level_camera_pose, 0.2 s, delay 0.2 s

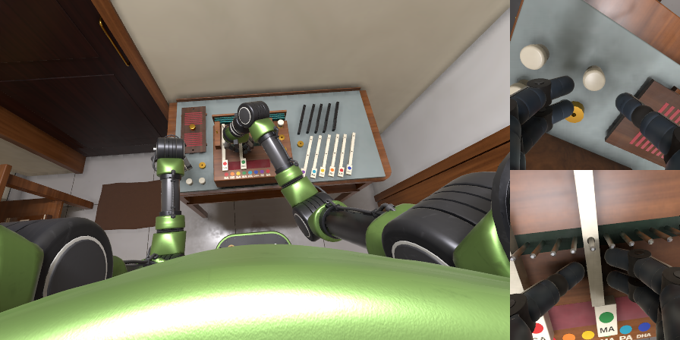R -56 796 400, 8 100 1, 99 -9 7, 18, tips 0 -18 145, 12 17 146, -12 17 146. L -285 827 362, 0 100 0, -50 0 87, 36, tips 0 27 145, 12 -26 147, -12 -26 147. Base. Camera 918, 0 93 36, 100 0 0
R486699350508600501599491507018t500500500i500500500m500500500 L429707341500600500450500587036t500500500i500500500m500500500 B500500500

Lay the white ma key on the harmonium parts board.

R486700350509600501599491508000t500507500i500496500m500492500 L429707340500600500450500587035
